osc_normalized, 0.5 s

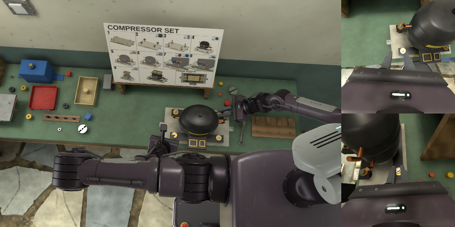R 432 71 59, -3 74 -67, 100 4 0, 12. L 291 305 130, 56 -10 -82, -17 -98 0, 32. Base. Camera -15 275 1339, 32 2 -95, 5 -100 0

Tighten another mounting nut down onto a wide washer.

[-0.006, -0.001, 0.003, -0.002, 0.004, -0.513, 1.00, 0.000, 0.000, 0.000, 0.000, 0.000, 0.000, 0.41, 0.000, 0.000, 0.000]
